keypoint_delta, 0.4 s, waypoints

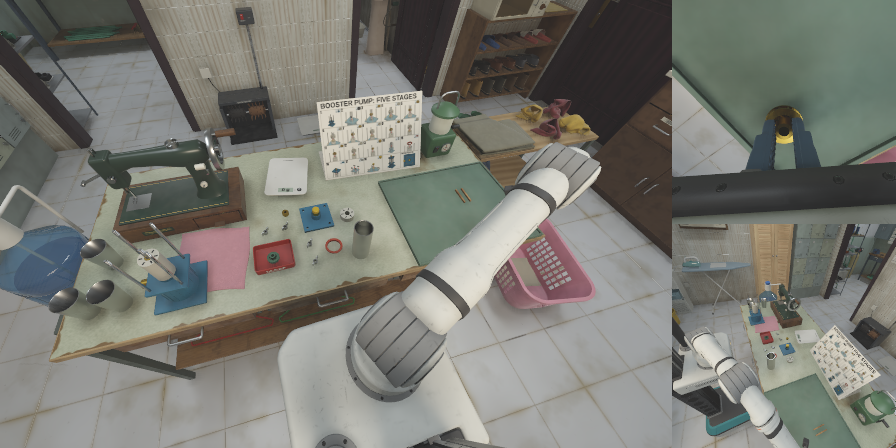R 634 767 551, 0 100 0, 28 0 96, 16. Base. Camera 801, 0 81 58, 100 0 0

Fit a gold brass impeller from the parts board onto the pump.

R498466500505499515496499484 B500500500
